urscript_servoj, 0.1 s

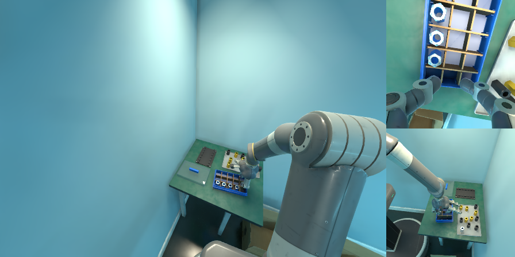R joints 0 25 4 121 -12 35 -12, 532 31 896, 7 1 -100, 98 17 7, 29, tips 0 -28 176, 30 124 158, 0 25 178, -30 123 159. Torso joints 755. Base. Camera 21 184 1637, 75 25 -61, 32 -95 0
servoj([0.0045, 0.4367, 0.0778, 2.1085, -0.2140, 0.6083, -0.2089])
rq_move(206)
set_thumb([0.000, -0.028, 0.176])
set_index([0.030, 0.124, 0.158])
set_middle([0.000, 0.025, 0.178])
set_ring([-0.030, 0.123, 0.159])
set_torso([0.755])
set_base([0.000, 0.000, 0.0000])

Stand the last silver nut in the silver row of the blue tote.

servoj([0.0732, 0.5172, 0.0760, 1.9439, -0.2283, 0.7195, -0.3102])
rq_move(205)
set_ring([-0.030, 0.124, 0.157])
set_base([0.000, 0.000, 0.0004])
